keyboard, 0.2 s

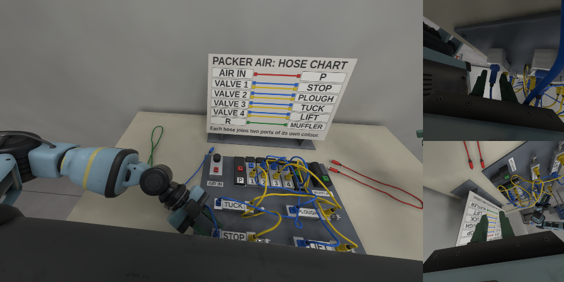R 551 271 239, -67 67 32, -43 0 -90, 25. L 7 451 61, 71 50 -49, 57 0 82, 28. Base. Head 5 50. Camera 522, 0 76 64, 100 0 0

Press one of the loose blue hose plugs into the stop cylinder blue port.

L> r1
